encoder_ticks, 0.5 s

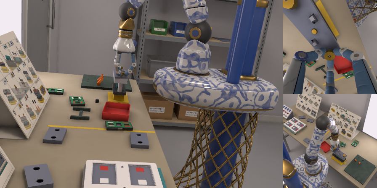R joints 33 16 33 137 -18 30 -99, 364 -16 125, 0 0 -100, -39 92 0, 20, tips 0 -18 146, 15 9 146, -15 10 146. Torso joints 576. Base. Camera 570 1261 426, -22 -93 -29, -97 20 12
2423,2232,2418,3610,1849,2391,921,20,0,-18,146,15,9,146,-15,10,146,576,0,0,2048

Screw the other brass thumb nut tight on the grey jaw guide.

2272,2213,2251,3611,1944,2379,1560,5,0,-10,142,5,3,141,-6,3,141,576,0,0,2048
